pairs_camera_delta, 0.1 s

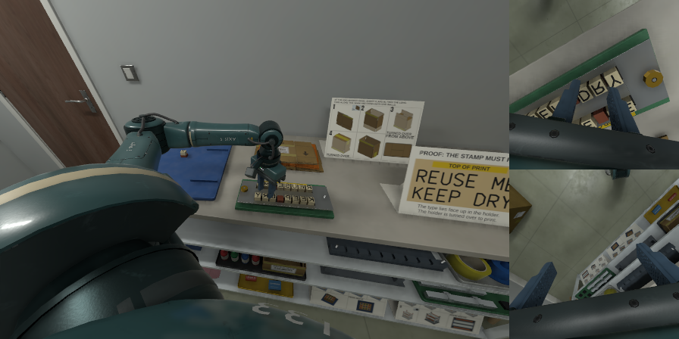R 429 244 43, 0 79 61, -72 -43 55, 110. L 38 72 583, -1 79 62, -65 -48 59, 38. Base. Head 44 38. Camera 1368, 0 -79 -61

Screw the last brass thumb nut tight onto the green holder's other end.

R: position x=+0 y=+0 z=+0 | L: position x=-12 y=-9 z=+10 rotation rx=+0.5 ry=-10.9 rz=-7.9 | base forward=+0 left=+0 turn_left=+0.0 | head pan=-0.1 tilt=+0.0
